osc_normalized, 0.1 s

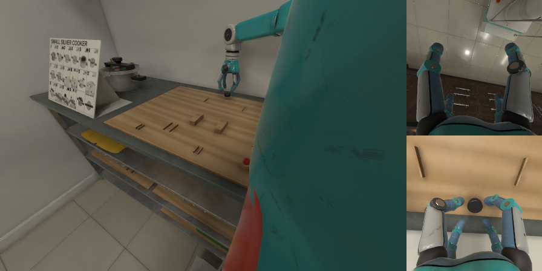R 350 -725 67, 0 1 -100, 77 -63 0, 51, tips 0 -32 123, 32 0 123, 0 32 123, -32 0 123. L 302 298 147, 0 0 -100, -50 -87 0, 126, tips 0 73 123, 73 0 123, 0 -73 123, -73 0 123. Base. Head -60 38. Camera 119 -75 297, 39 -68 -62, -87 -50 0

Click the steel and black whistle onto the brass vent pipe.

[0.001, -0.001, -0.018, 0.000, 0.000, 0.000, 0.35, 0.000, -0.029, 0.005, 0.042, 0.000, 0.012, 0.000, 0.035, 0.012, -0.042, 0.000, 0.012, 0.000, 0.000, 0.000, 0.000, 0.000, 0.000, -1.00, 0.000, 0.000, 0.000, 0.000, 0.000, 0.000, 0.000, 0.000, 0.000, 0.000, 0.000, 0.000, 0.000, 0.000, 0.000, 0.000, 0.000]
